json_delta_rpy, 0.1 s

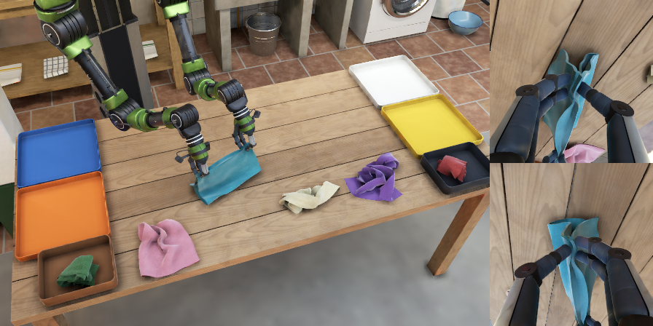R 660 -64 130, 0 0 -100, -100 5 0, 4, tips 0 -9 145, 12 13 147, -12 12 147. L 653 147 132, 1 0 -100, 100 10 1, 7, tips 0 15 145, 12 -8 147, -12 -10 146. Base. Camera 1622 -606 1393, -53 41 -74, 62 79 0

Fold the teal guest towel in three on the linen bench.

{"right": {"position": {"x": 9.7, "y": 0.2, "z": 9.3}, "grip": 0.00}, "left": {"position": {"x": 9.2, "y": 0.3, "z": 9.7}, "grip": 0.00}}
